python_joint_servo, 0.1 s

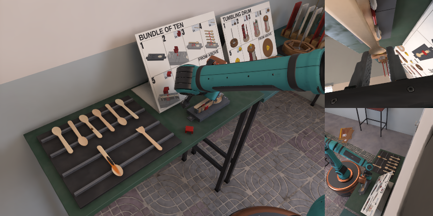R joints -17 -5 124 -55 74 115, 583 -23 58, 21 -76 -62, 96 26 0, 26. Camera 42 538 618, 64 -39 -65, -49 -87 4
arm.servo_j([-0.299, -0.084, 2.170, -0.963, 1.283, 2.011])
arm.gripper.move(0.026)

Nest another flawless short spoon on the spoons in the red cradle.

arm.servo_j([-0.251, -0.067, 2.162, -0.966, 1.297, 2.031])
arm.gripper.move(0.024)
